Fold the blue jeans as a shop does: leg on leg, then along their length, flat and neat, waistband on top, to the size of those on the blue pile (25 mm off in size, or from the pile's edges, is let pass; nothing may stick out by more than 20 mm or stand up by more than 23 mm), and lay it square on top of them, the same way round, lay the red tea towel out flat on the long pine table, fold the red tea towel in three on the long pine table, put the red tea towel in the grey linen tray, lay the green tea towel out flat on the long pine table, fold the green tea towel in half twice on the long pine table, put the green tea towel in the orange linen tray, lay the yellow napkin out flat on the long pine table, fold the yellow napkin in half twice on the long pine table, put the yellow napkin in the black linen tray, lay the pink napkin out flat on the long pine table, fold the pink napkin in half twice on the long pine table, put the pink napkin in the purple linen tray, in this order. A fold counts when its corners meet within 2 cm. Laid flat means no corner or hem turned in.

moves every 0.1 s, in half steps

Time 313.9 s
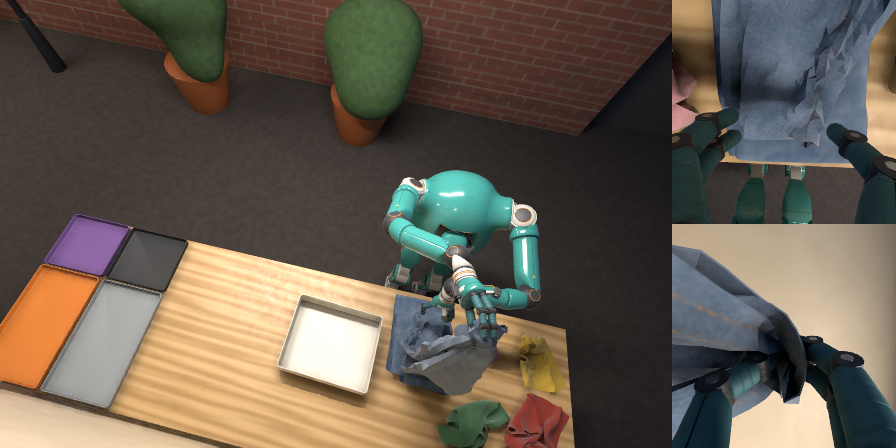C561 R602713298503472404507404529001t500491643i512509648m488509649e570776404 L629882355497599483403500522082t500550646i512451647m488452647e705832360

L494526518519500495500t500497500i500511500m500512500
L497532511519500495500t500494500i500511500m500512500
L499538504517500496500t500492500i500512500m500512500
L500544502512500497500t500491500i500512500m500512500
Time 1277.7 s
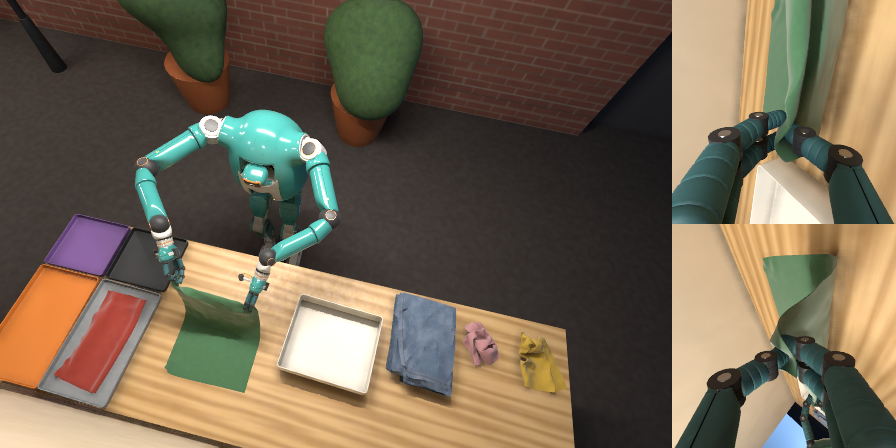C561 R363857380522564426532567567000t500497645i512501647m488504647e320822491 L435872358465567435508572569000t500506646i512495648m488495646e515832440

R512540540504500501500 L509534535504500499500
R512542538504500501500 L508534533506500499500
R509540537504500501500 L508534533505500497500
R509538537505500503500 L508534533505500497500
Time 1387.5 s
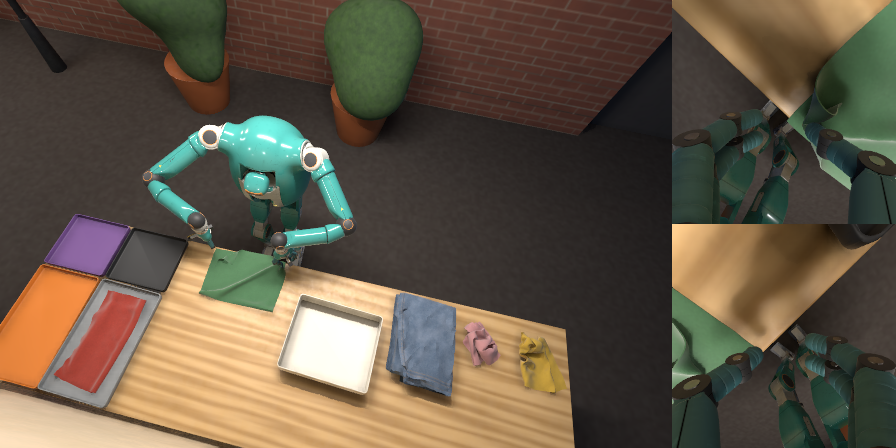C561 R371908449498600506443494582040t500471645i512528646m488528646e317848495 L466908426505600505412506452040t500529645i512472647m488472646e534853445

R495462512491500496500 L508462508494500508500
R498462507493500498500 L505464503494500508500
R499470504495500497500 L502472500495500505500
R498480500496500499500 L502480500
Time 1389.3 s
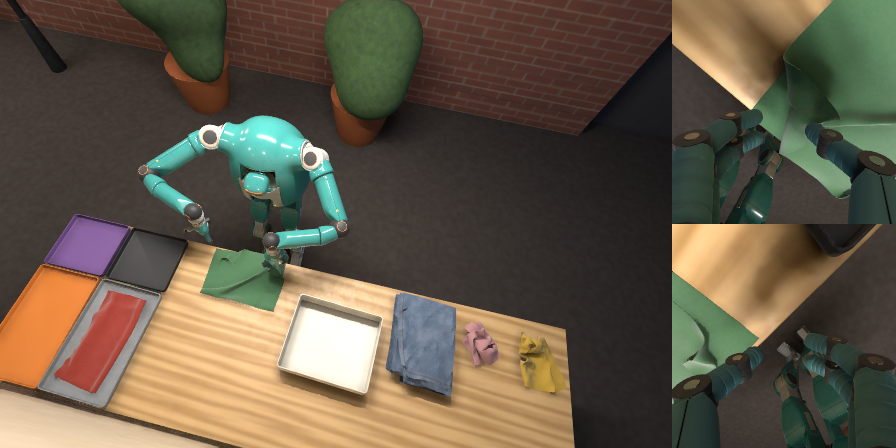C561 R370900451500600500443500582040t500471645i512528646m488528646e313843498 L454902418500600500412500453040t500529645i512472647m488472646e525851439

L461500466500514500500
L461496466500518502500
L461492466500518502500
L461490468500518500500
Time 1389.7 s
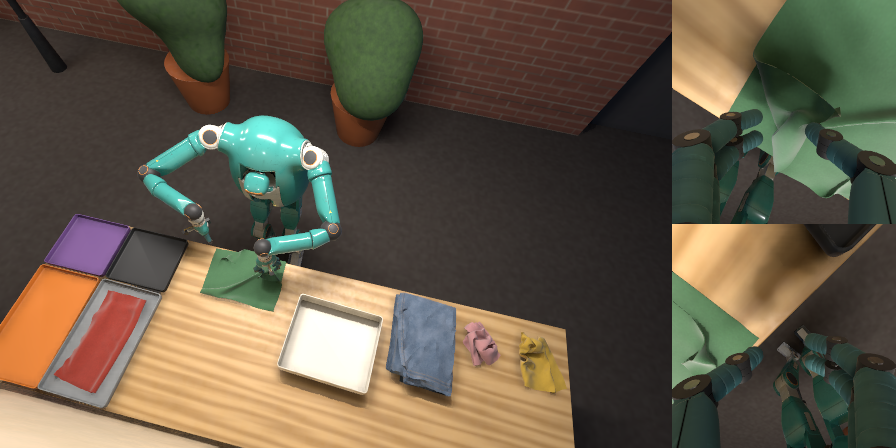C561 R370900451500600500443500582040t500471645i512528646m488528646e313843498 L446901410500600501407500463040t500529645i512472647m488472646e515849436

L469492474498516500500
L480496484498510500500
L490498494498506500500
hold
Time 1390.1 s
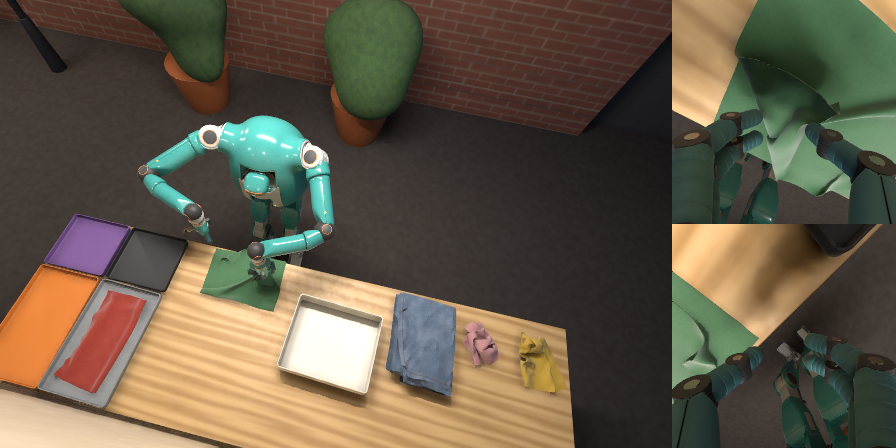C561 R370900451500600500443500582040t500471645i512528646m488528646e313843498 L441900407500600500404500471040t500529645i512472647m488472646e510847434

L500500500500500500500
hold
hold
hold
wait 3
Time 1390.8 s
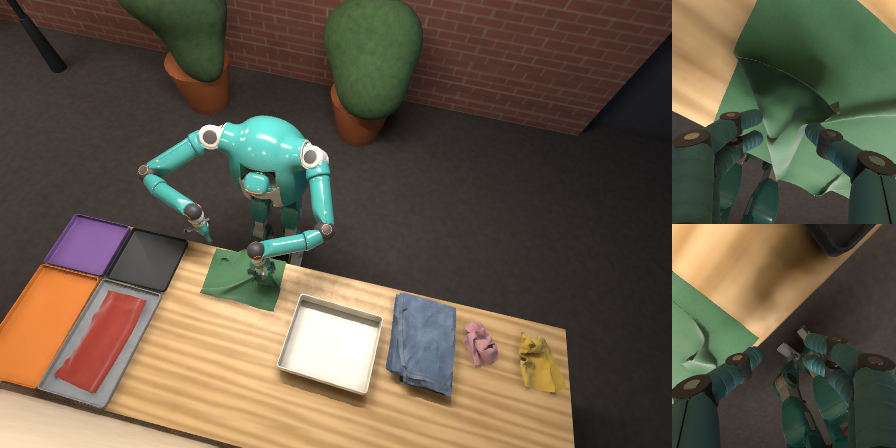C561 R370900451500600500443500582040t500471645i512528646m488528646e313843498 L441900407500600500404500471040t500529645i512472647m488472646e510847434

R509500494500496500500t500505500i500495500m500495500
R519500485500492500500
R531500474500486500500
R541500465500480500500t500505499i500496499m500496499
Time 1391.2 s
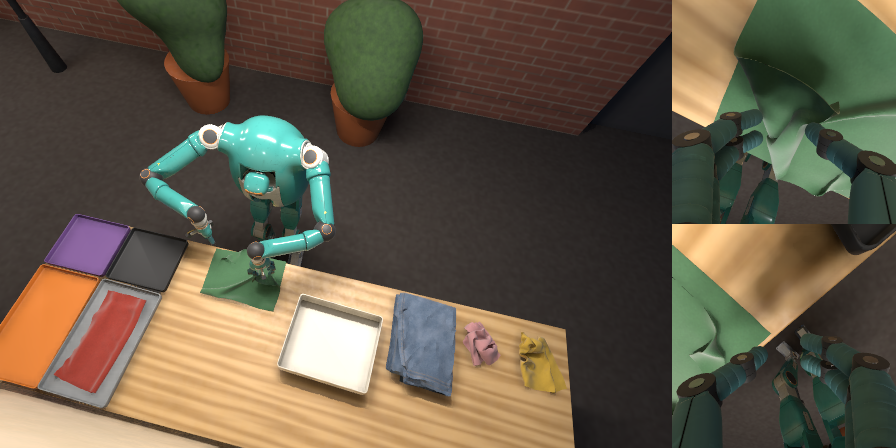C561 R375900447500600500437500577030t500476645i512523646m488523646e316844494 L441900407500600500404500471040t500529645i512472647m488472646e510847434

R549500457500474500500t500501500i500499500m500499500
R556498452500470500500t500505499i500496499m500496499
R560498449500468500500t500499501i500500501m500500501
R558498449500468498500
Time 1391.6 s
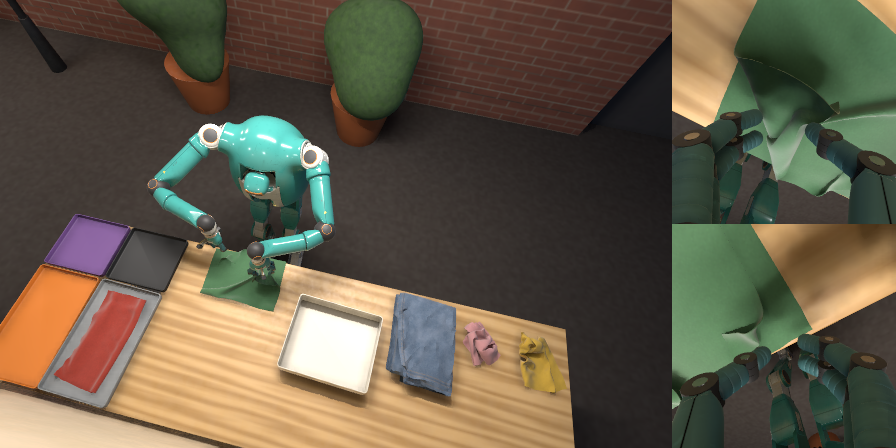C561 R387900436500600501421499561026t500478645i512521646m488521646e326845482 L441900407500600500404500471040t500529645i512472647m488472646e510847434

R552500451498470499500i500502501
R549504449498470500500
R550508443500468500500t500499500
R549512439500468500500
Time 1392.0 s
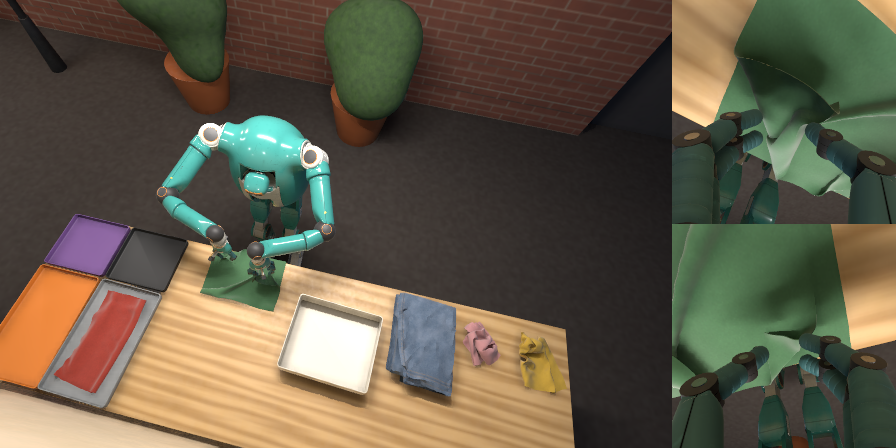C561 R398901424500600501409500541029t500477646i512522647m488522647e338845472 L441900407500600500404500471040t500529645i512472647m488472646e510847434

R546520442498470499500
R537530450498472499500
R525538467498480500500 L500500500
R512542483498488500500
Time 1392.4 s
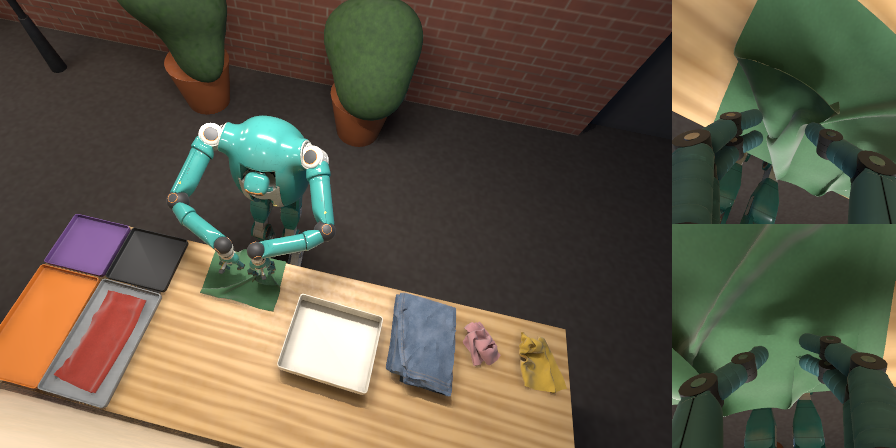C561 R405908415500600500403500524029t500476646i512522647m488522647e350845466 L441900407500600500404500471040t500529645i512472647m488472646e510847434

R504538493
R501528496
R500516500
R500506500
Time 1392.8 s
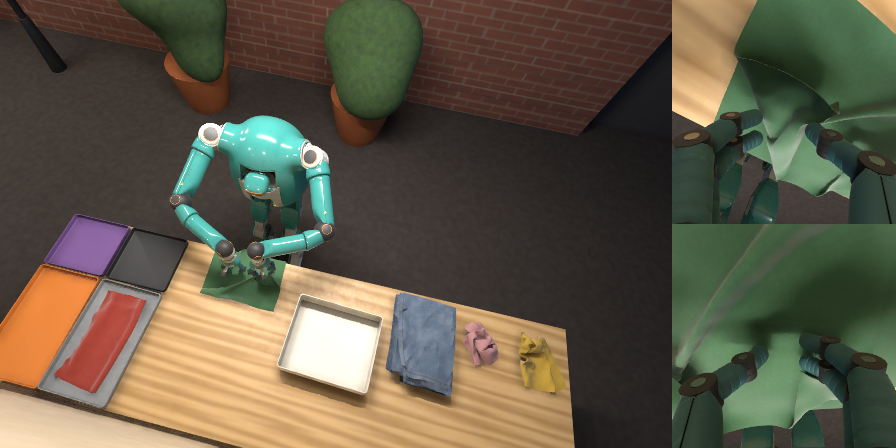C561 R406914414500600500403500523029t500476646i512522647m488522647e352848466 L441900406500600500404500471040t500529645i512472647m488472646e510847434

hold
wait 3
R500502500
R500504500
R500508500
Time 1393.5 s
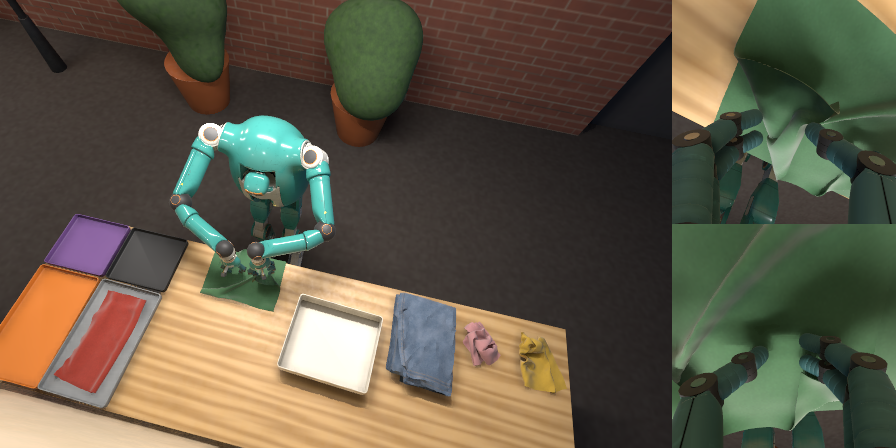C561 R406914414500600500403500523029t500476646i512522647m488522647e352848466 L441900406500600500404500471040t500529645i512472647m488472646e510847434

R500508500
R500508500
R500508500
hold
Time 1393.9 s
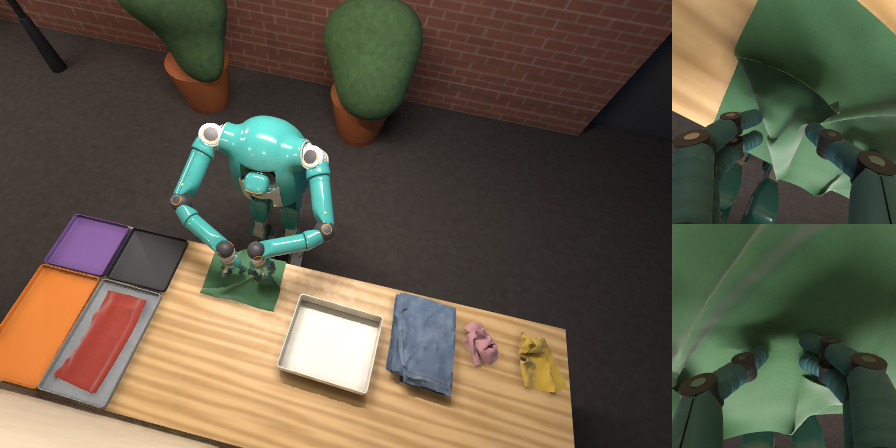C561 R406915414500600500403500523029t500476646i512522647m488522647e352849466 L441900407500600500404500471040t500529645i512472647m488472646e510847434

hold
R500506500 L500492498500502500500
R500508500m500501500 L498482499500504500500
L497468497500508500500
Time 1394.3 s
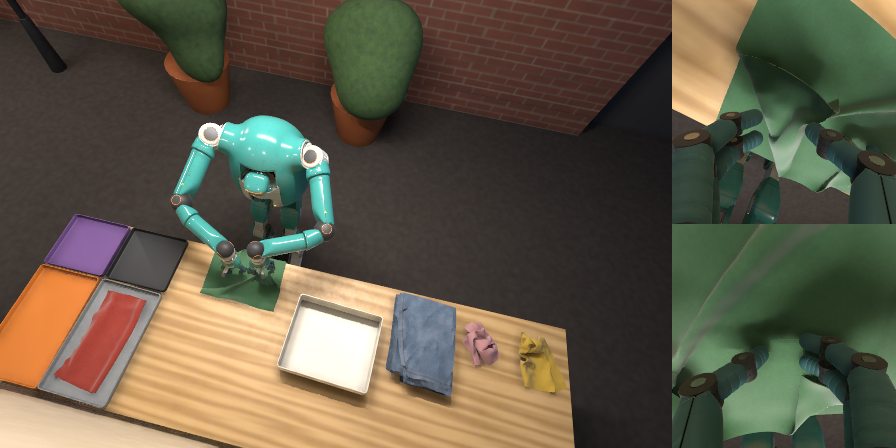C561 R406915414500600500403500523029t500476646i512523647m488522647e353849466 L440897407500600500404500474040t500529645i512472647m488472646e510846434

L499458494500512500500
R498506500 L498454492500512500500
L497456495500512500500
L497456495500512500500
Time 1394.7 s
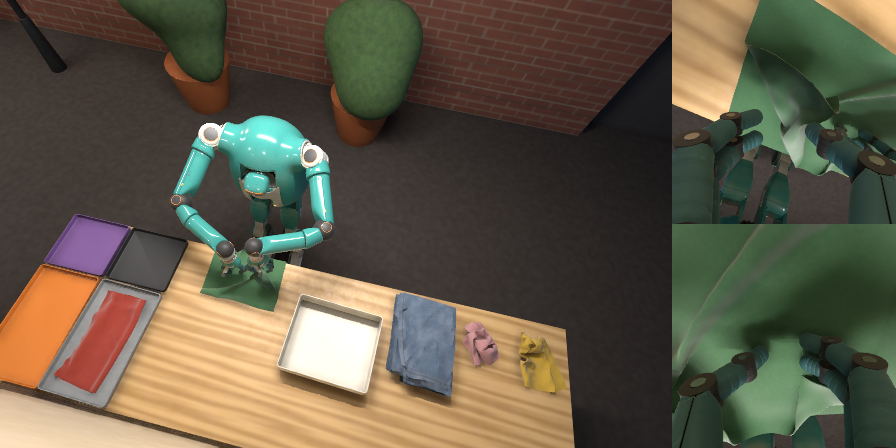C561 R406915414500600500403500523029t500476646i512523647m488523646e352849466 L440888405500600500402500483040t500529645i512472647m488472646e509841432

L499458494500512500500e498466492
L499466494500508500500e500462492
L499478496500506500500e499470494
L499488496e500484498
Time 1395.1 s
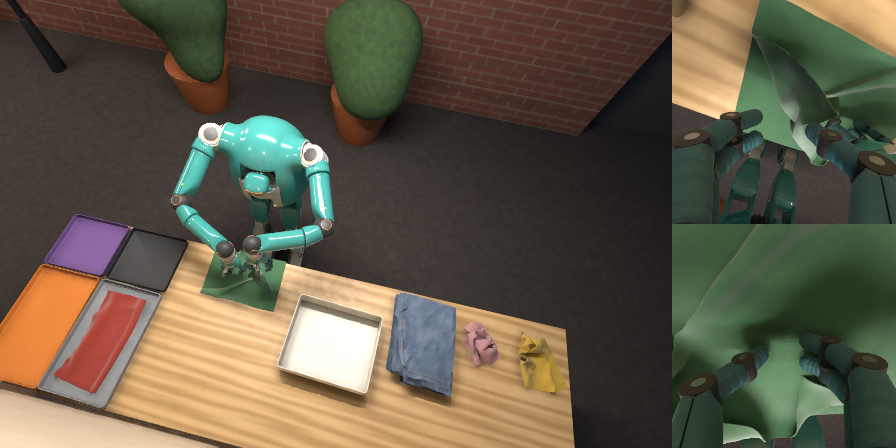C561 R406915414500600500403500523029t500476646i512523647m488522646e352849466 L440881405500600500401500488040t500529645i512472647m488472646e509835431

hold
hold
R500508500 L498502500
hold
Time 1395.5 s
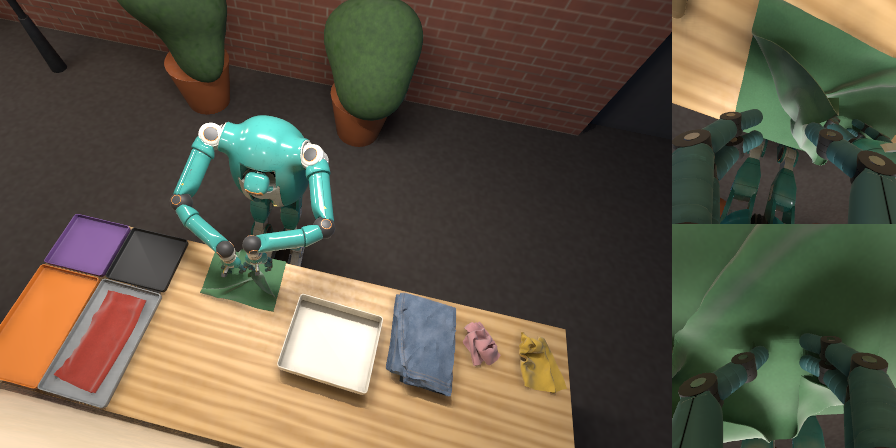C561 R406915414500600500403500523029t500476645i512523647m488523646e353849466 L440881405500600500401500489040t500529645i512472647m488472646e509834431

hold
hold
R498506500 L500500498
hold
L500500498
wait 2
L500498498
L500494498
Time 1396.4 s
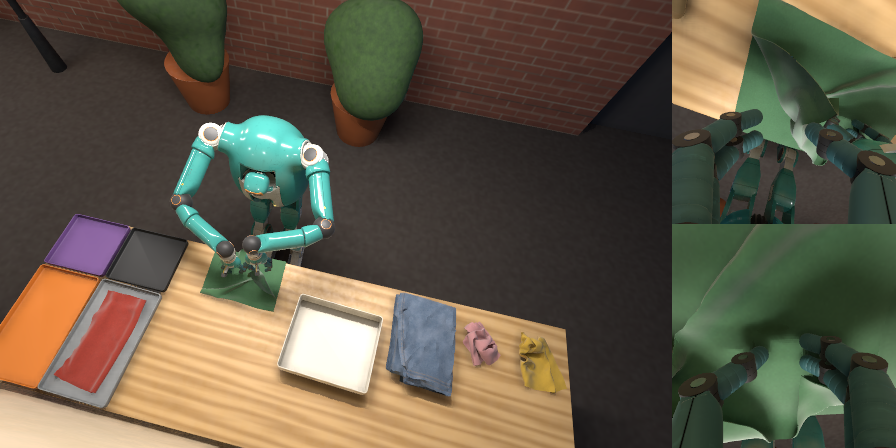C561 R406915414500600500403500523029t500476645i512523647m488523646e353849466 L439881404500600500401500489040t500529645i512472647m488472646e509834431

R500508500 L500492500
L501490498
Ri500499500 L501490498
Rm500500501 L499488496
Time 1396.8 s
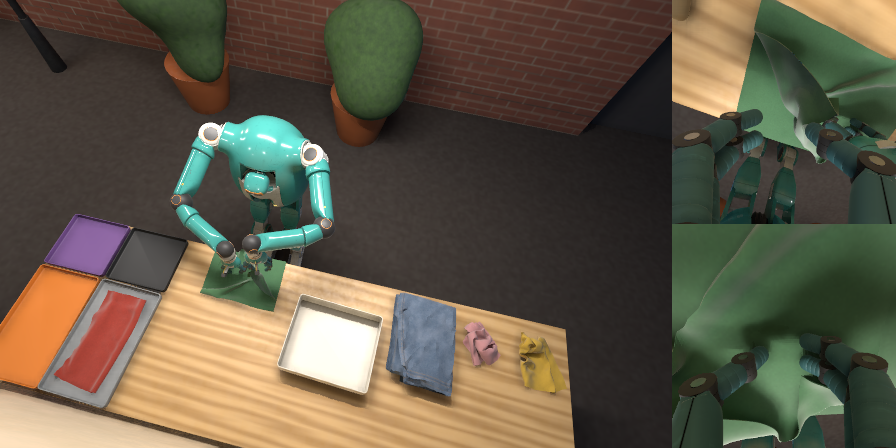C561 R406915414500600500403500523029t500476645i512523646m488523646e353849466 L440879404500600500401500488040t500529645i512472647m488472646e509833430

L500488498
L500488498
L501490498
Rm500501501 L501490498
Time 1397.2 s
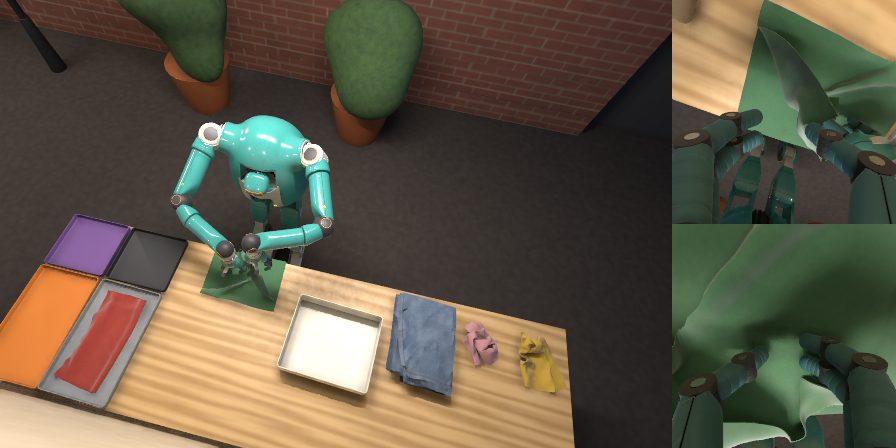C561 R406915414500600500403500523029t500476645i512522646m488522647e353849466 L440876404500600500401500489040t500529645i512472647m488472646e508831430

R498506500 L500490498e501486498
L500488498e501480498
L500488498e501480498
L501488498e502482500
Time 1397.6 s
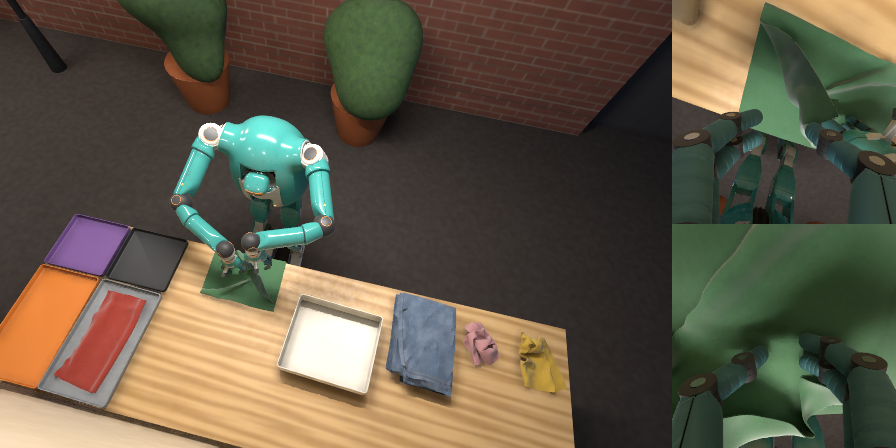C561 R406915414500600500403500523029t500476646i512522646m488522647e352849466 L440874404500600500401500489040t500529645i512472647m488472646e509828430

Ri500500501 L501490498
R500508500 L500488498
L500490500
L500490500
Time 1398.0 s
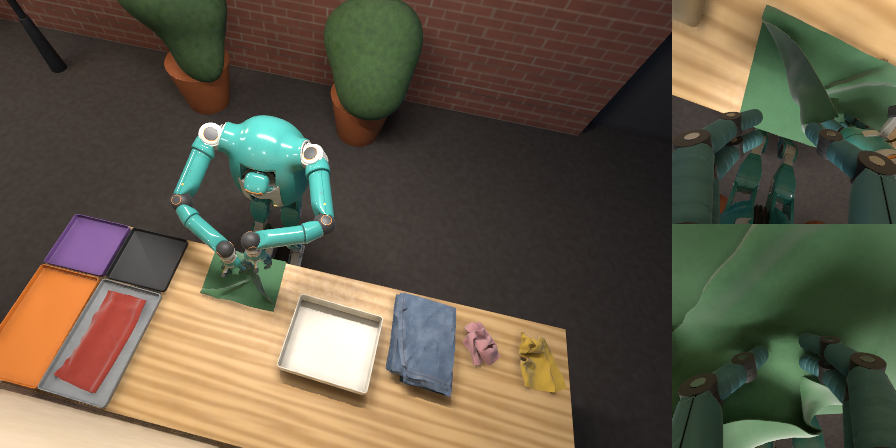C561 R406915414500600500403500523029t500476646i512522647m488522647e353849466 L440871404500600500401500488040t500529645i512472647m488472646e509826430

L500488498
Ri500501500m500502500 L500488498
L500488498
L500490498
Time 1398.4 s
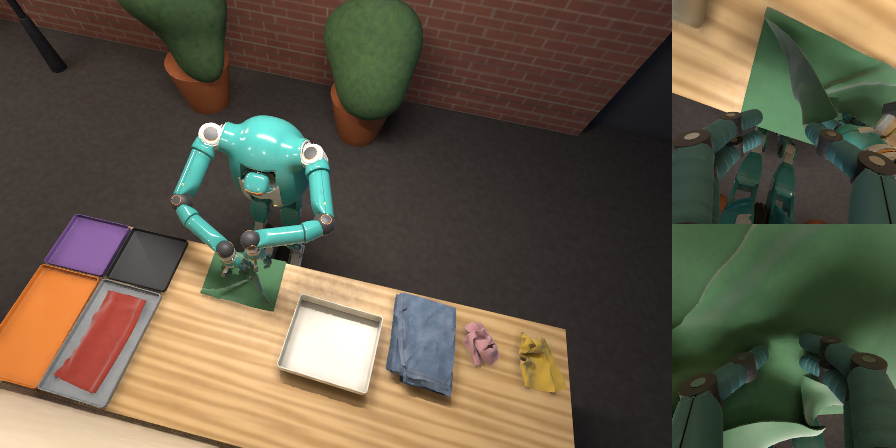C561 R406915414500600500403500523029t500476645i512523647m488523646e353849466 L440869403500600500401500488040t500529645i512472647m488472646e508824430

L500488498
R498506500 L501488498e502486500
L501488498e502480500
L501490498e502482500
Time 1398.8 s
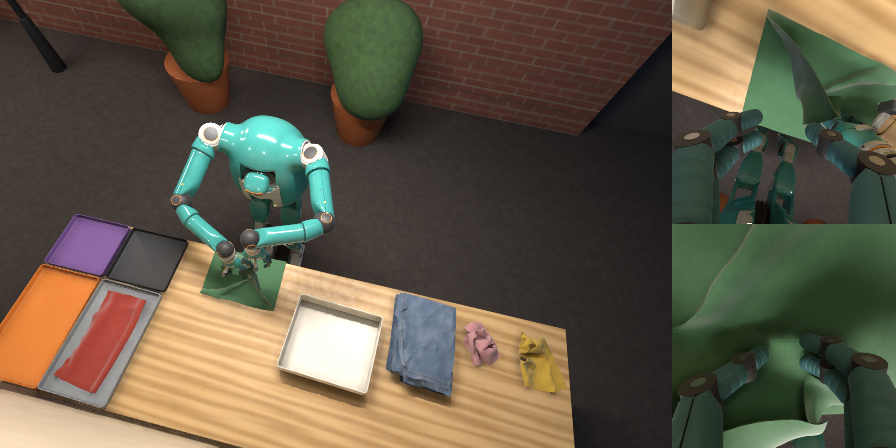C561 R406915414500600500403500523029t500477645i512523647m488523646e353849466 L440866403500600500401500489040t500529645i512472647m488472646e509822430

R500508500 L500488498e502482500
L501490498e500486500
Rt500499500 L501490498t500500501
L500490498
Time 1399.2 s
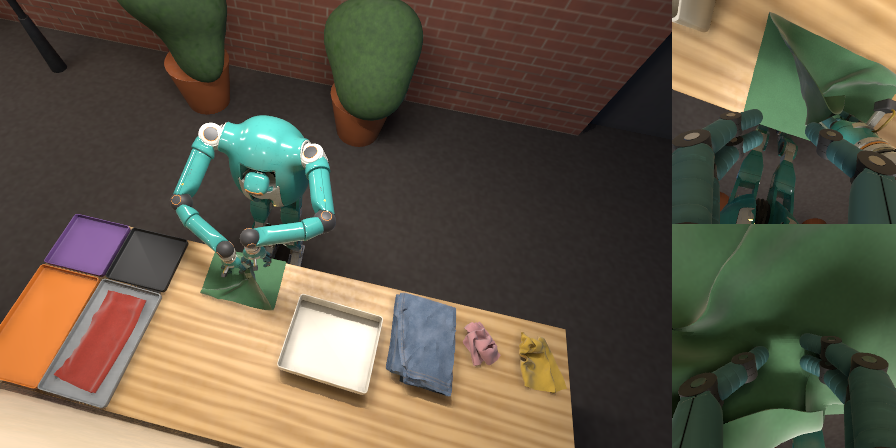C561 R406915414500600500403500523029t500477645i512523647m488523646e353849466 L440864403500600500401500489041t500529646i512472647m488472646e509819430

L500490498
Rm500501501 L500490498t500499500
L501492498
L502494500
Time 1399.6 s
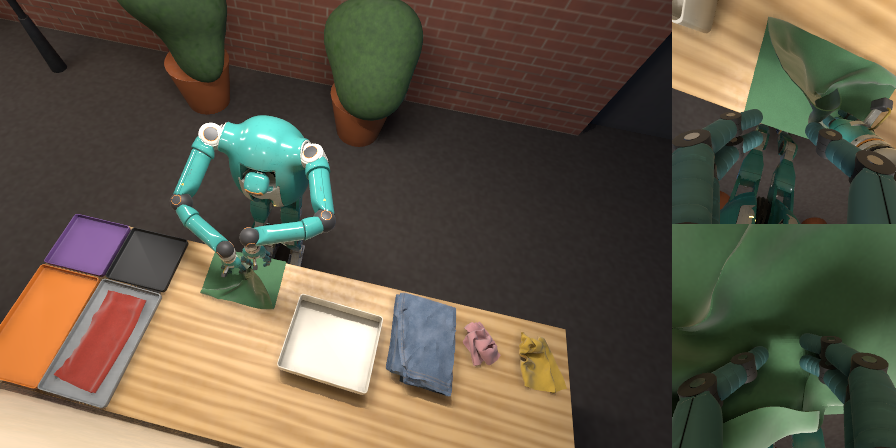C561 R406915414500600500403500523029t500476645i512523646m488523647e353849466 L440862403500600500401500489041t500529646i512472647m488472646e509818430

hold
hold
Ri500500501
hold
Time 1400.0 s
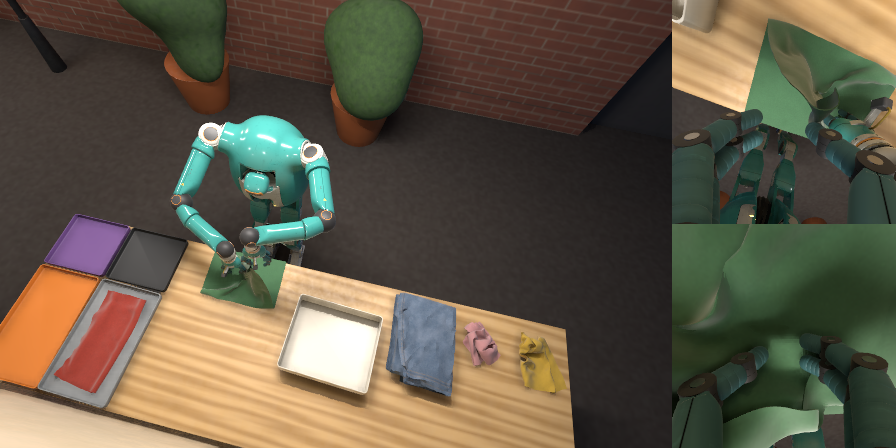C561 R406915414500600500403500523029t500476645i512523647m488523647e353849466 L440861403500600500401500489041t500529646i512472647m488472646e509817430

Lt500498499
hold
hold
hold
hold
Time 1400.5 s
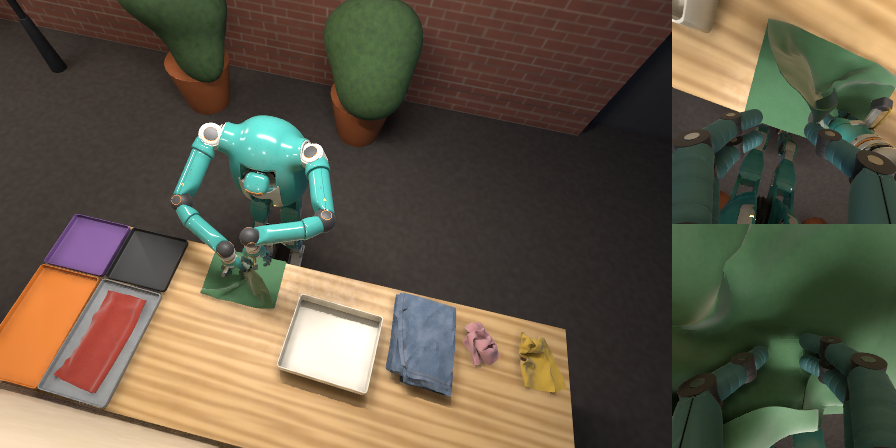C561 R406915414500600500403500523029t500476645i512523647m488523647e353849466 L440861403500600500401500489039t500528645i512472647m488472646e509817430

hold
L500500498
L499498496
L501494496t500500499
Rt500500501i500499500 L505492495
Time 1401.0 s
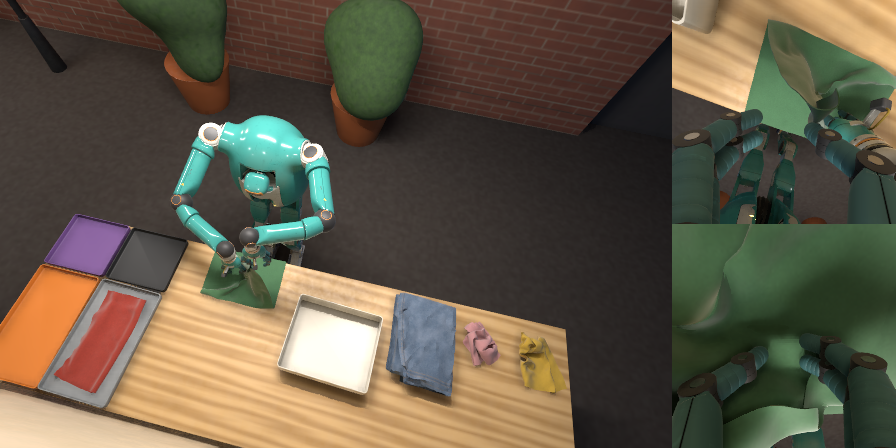C561 R406915414500600500403500523029t500476645i512523647m488523647e353849466 L440861402500600500401500489040t500528645i512472647m488472646e509817430

L507492494
L507492494t500499500
R499508502 L507492494t500499500
Rt500499500 L506492492
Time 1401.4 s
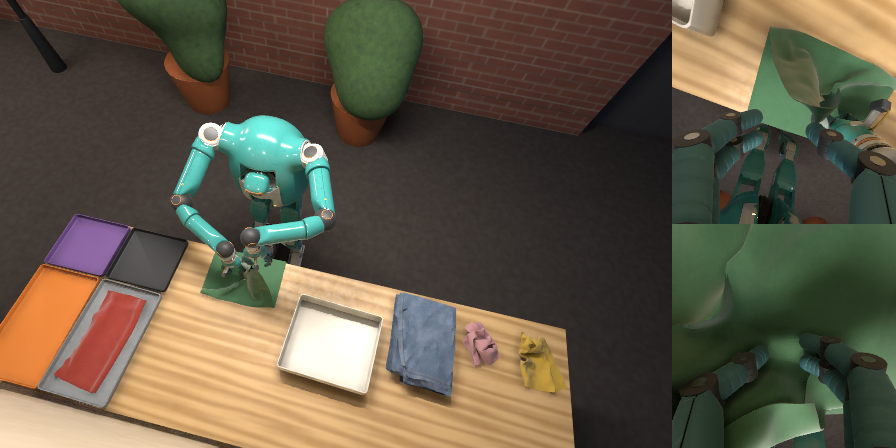C561 R406915414500600500403500523029t500477646i512522647m488522647e353849466 L442860401500600500401500489041t500530645i512472647m488472646e509816430

L506490492
L506490492t500498500
L506490492e504486501
Ri500500499 L507490494t500497500e504484501
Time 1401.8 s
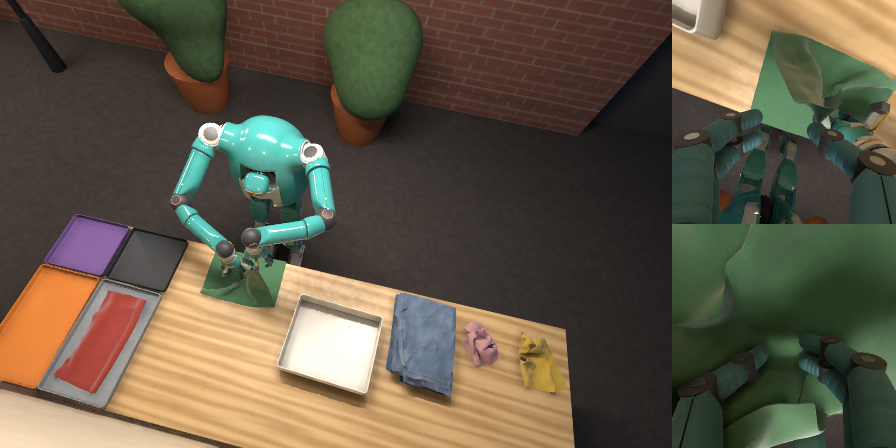C561 R406915414500600499403501523029t500476646i512522647m488522647e352849466 L443858400500600500401500489042t500531646i512472647m488472646e510815430

R499508502 L507490494e504486501
L504490493t500495499e504488501
Ri500501500 L506488492e504488501
Rt500501500 L507488494t500494498e505488503
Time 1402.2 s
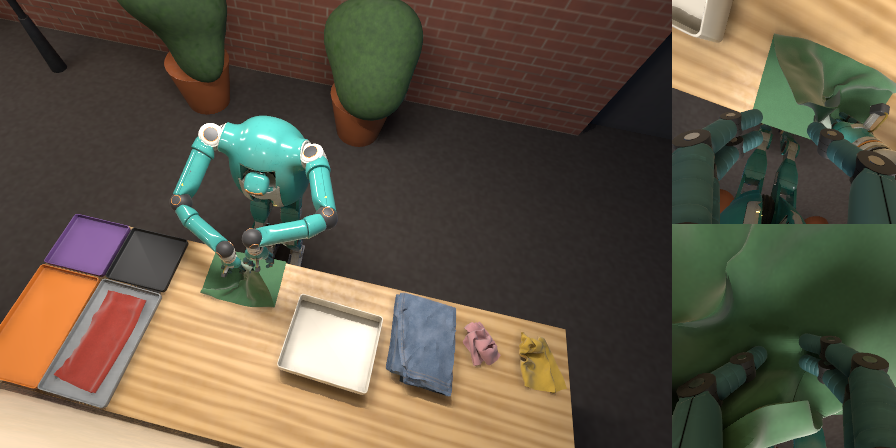C561 R406915414501600499403501523030t500475646i512522646m488522647e352849466 L444857399500600500401500489043t500531646i512472647m488472646e510813430

Rt500502500i500500501 L500500500500500500500
L497502503t500494498
Rt500503500m500500499 Lt500494498
Rt500504500
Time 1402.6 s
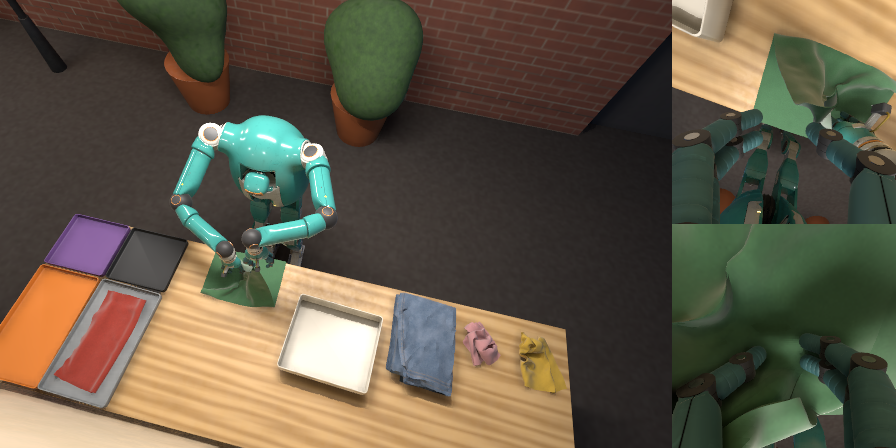C561 R406915414501600499403501523031t500474646i512522647m488523647e352849466 L444857399501600501401501489041t500530646i512472647m488472646e510812430

hold
Rt500505499 Lt500494499
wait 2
Rt500504499
Rt500504499 L500500500500500500500
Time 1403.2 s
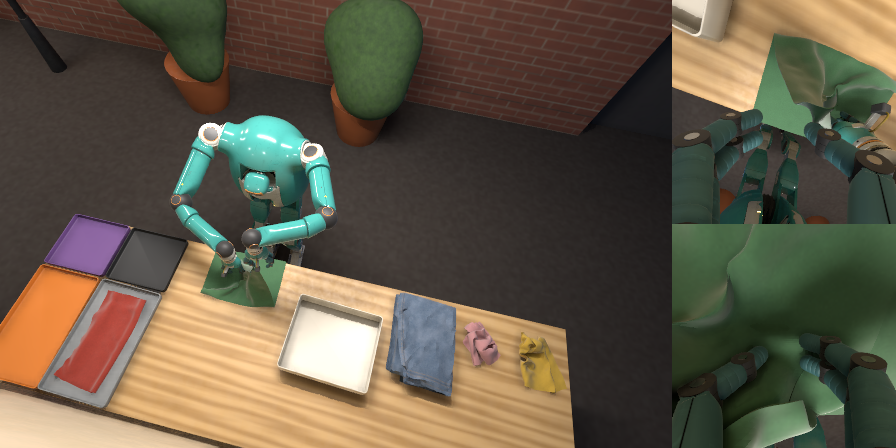C561 R406915414501600499403501523030t500476646i512522647m488523646e352849466 L444857399501600501401501489039t500528646i512472647m488472646e510812430

Lt500496498
hold
hold
R497508503i500500499
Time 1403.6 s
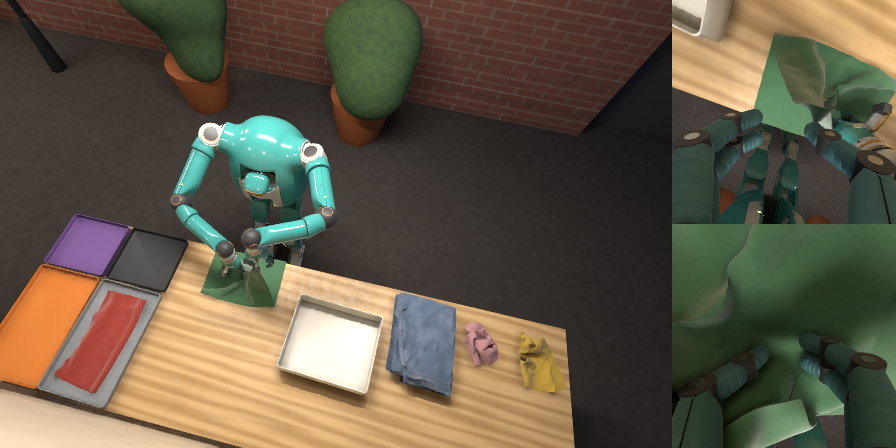C561 R406915414501600499403501523029t500476645i512522647m488523646e352849466 L444857399501600501401501489040t500528645i512472647m488472646e510812430

Lt500505499i500493500m500493500
Lt500515499i500484500m500484500
Lt500526499i500477500m500477500
Ri500500501 Lt500533497i500473500m500473500
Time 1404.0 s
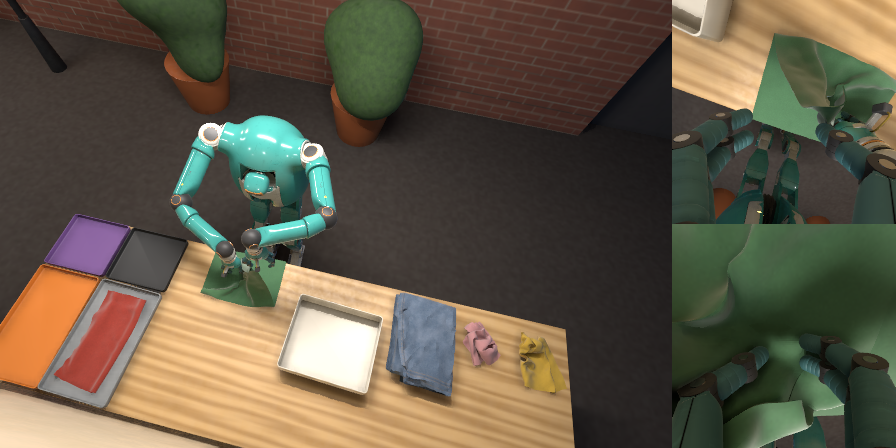C561 R406915414501600499403501523028t500477645i512522646m488522646e352849466 L444857399501600501401501489068t500544645i512458647m488459647e510812430

R497508503t500503500m500500501 Lt500529496
Lt500522495
Lt500514497
R499510502t500502500i500501500
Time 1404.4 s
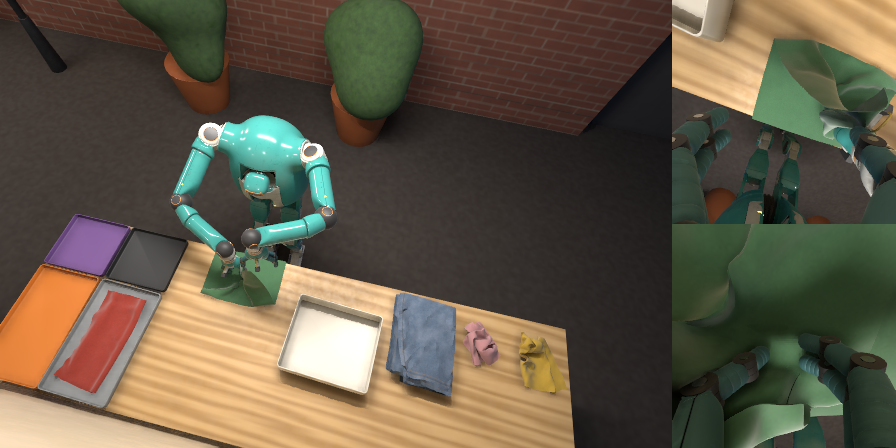C561 R406915414501600499403501523027t500478645i512522646m488522646e352849466 L444857399502600501401502489116t500573641i512440647m488440647e510812430

Lt500503500
R499508502t500501500m500501501 Lt500498501
Ri500502501 Lt500496502
Lt500494502
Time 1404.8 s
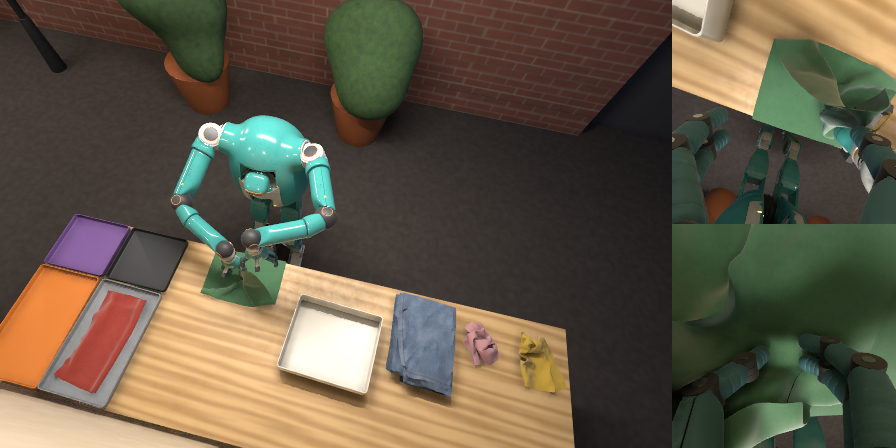C561 R406915414501600500403501523027t500478646i512522646m488522647e352849466 L444857399502600501401502490115t500572643i512439647m488440647e510812430

Rm500502501 Lt500494502
Lt500494502
Rt500500499m500502500 Lt500495501
Lt500495501
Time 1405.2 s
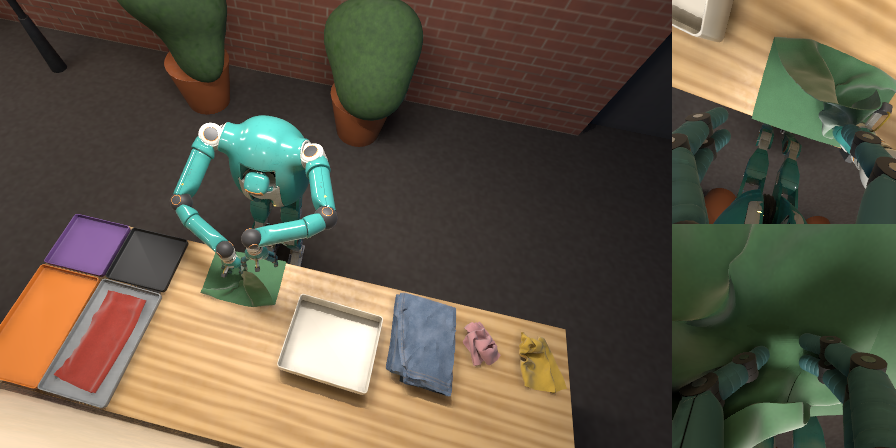C561 R406915414501600500403501523028t500477645i512522647m488522647e353849466 L444857399501600501401501489108t500564645i512439647m488440647e510812430

hold
Lt500497500
Rt500501500 Lt500498500
hold
Rm500502501
R497506503
R497510503
R499514502t500501501i500502501 Lt500501500
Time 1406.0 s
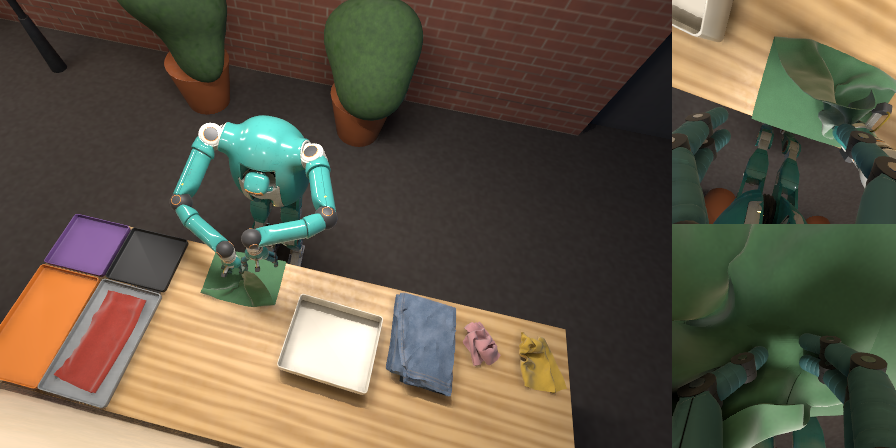C561 R406915414500600499403501523029t500476645i512522647m488522647e352849466 L444857399501600501401501489104t500561646i512439647m488440647e510812430

R499516502
R499518502
R497520503t500501500i500502500
Lt500501499
R497520503
hold
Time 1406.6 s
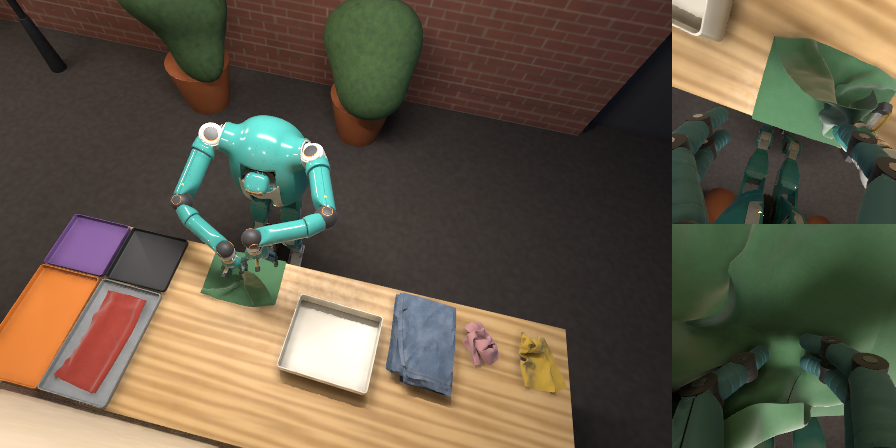C561 R406915414501600499403501523029t500477646i512523646m488523646e353849466 L444857400501600501401501489106t500562645i512439647m488440647e510812430

Ri500502501
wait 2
L499494496
L501490494499500502500
Rt500499500i500501501 L501488494499502502500t500499500
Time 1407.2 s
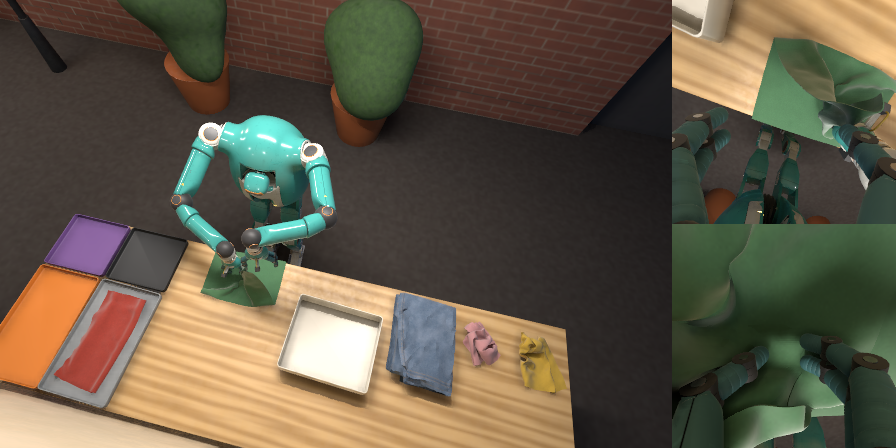C561 R406915414501600499403501523029t500477646i512523646m488523646e353849466 L444857399501600500401501490106t500562645i512439647m488440647e510812430

L500490492499504502500
L500490492499506502500
Rt500501500 L500490492499506502500
Rt500501500m500501501 L502488491499508502500
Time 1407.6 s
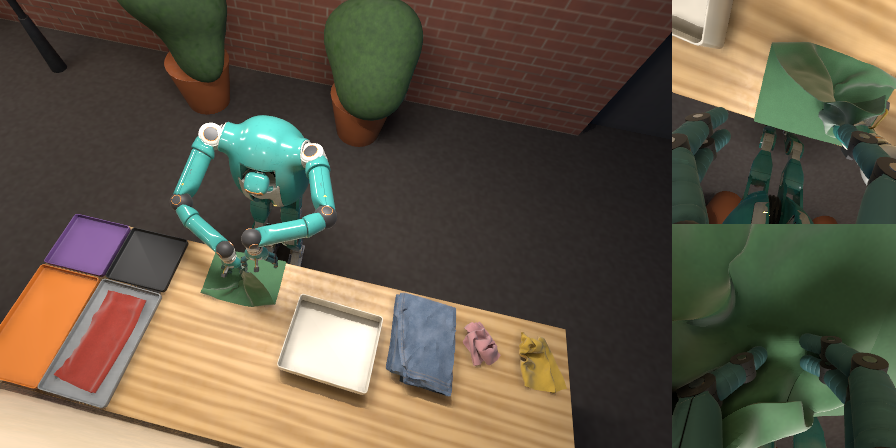C561 R406915414501600499403501523030t500475645i512523646m488523646e353849466 L444855398501600500400501495105t500562645i512439647m488440647e509811430

Rt500504499i500498500m500498500 L502488491499508504500
Rt500508498i500495499m500495499 L502488491501508504500
L502488491501508504500
L502486491499508504500t500501500
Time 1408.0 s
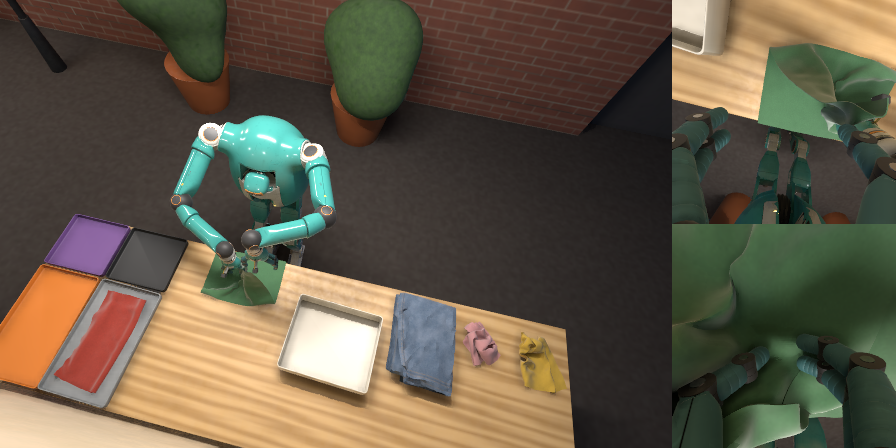C561 R406915414501600499403502523025t500478645i512519645m488519645e352849466 L445854397501600501400501502105t500562645i512439647m488440647e509811430

Rt500505499 L502486491499508504500
R498520507t500504499i500499500m500499500 L502484489499508504500
Rt500503500i500501501m500501501 L502484489499508504500
R496522507t500502500 L502484489497508505500
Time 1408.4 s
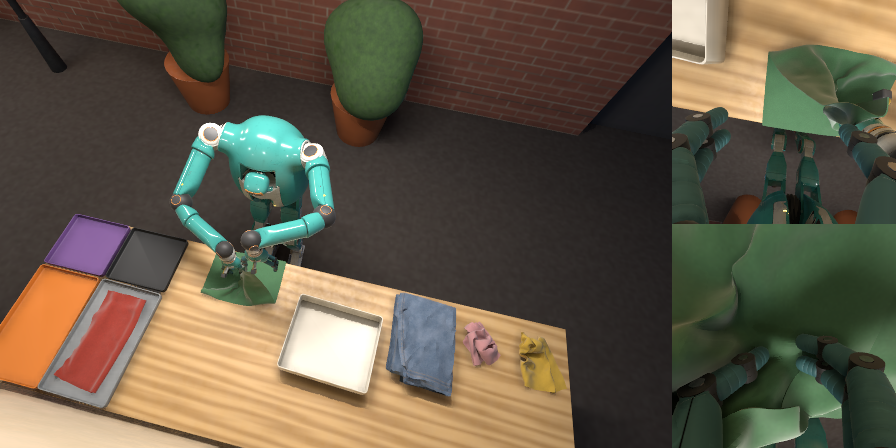C561 R406915413502600499403502523025t500477645i512519646m488519646e352849467 L445853395502600500400502510106t500563646i512439647m488440647e508810430

Rm500502501 L502484489498508507500t500499500
Rt500502500i500501500 L500484490499508506500
Rt500502500i500502500 L500500500500500500500t500499499
L499500502499496504500
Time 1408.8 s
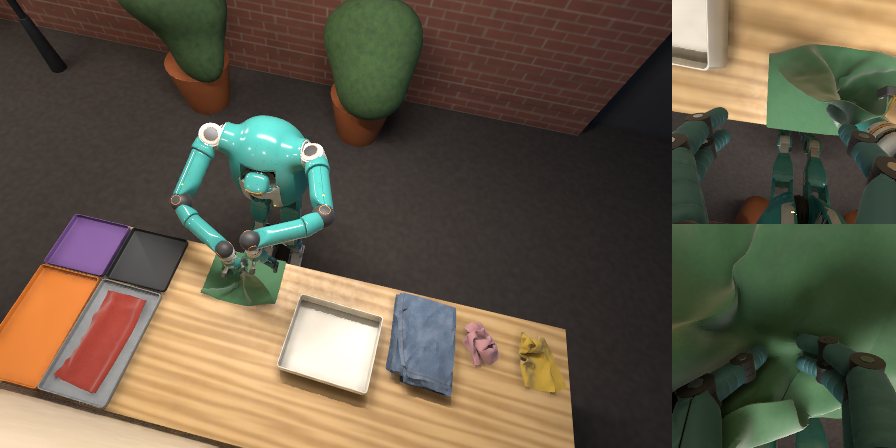C561 R406915414502600499403503523027t500475645i512519645m488519645e352849467 L445853395504600500401504514106t500562646i512439647m488440647e507810430

hold
Ri500502501
hold
Lt500499500
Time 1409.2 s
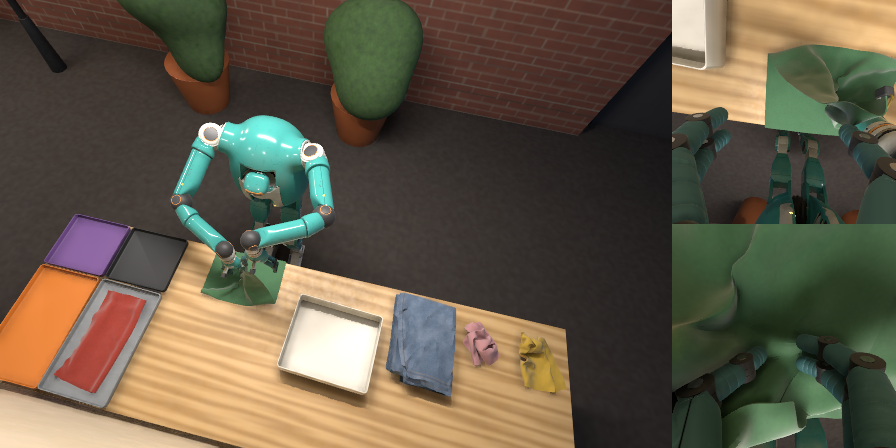C561 R406915414502600499403502523026t500476645i512519645m488519645e352849467 L445853395502600500401502513106t500562646i512439647m488440647e508810430

Rt500504500i500501501
Rt500507499i500499500m500499500
hold
Rt500506499m500500501 L500492498i500501500m500502500
Rt500504500i500500501m500501501 L500492498499502506500i500510500m500510500
Ri500501501 L501492496499504506500i500511500m500512500
Rt500503500m500502501 L502494491501508506500i500511500m500512500
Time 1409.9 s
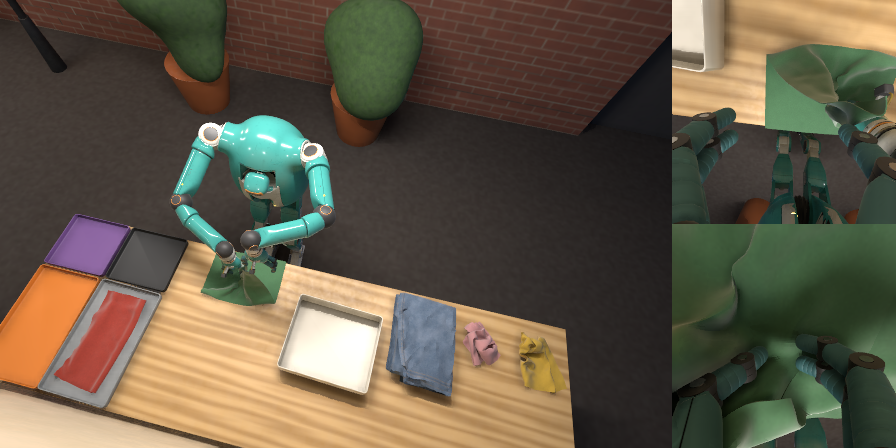C561 R406915414502600499403502523026t500476645i512519646m488519645e352849467 L445853395502600500401502516097t500562646i512448647m488449647e508810430

L502498489501512504500i500511500m500512500
Ri500502501 L502500489500516502500t500494500i500502500m500503500
Rt500502500 L503502487500518502500t500497500i500501500m500501500
Rm500503501 L503506487500520502500t500490500i500505500m500503500
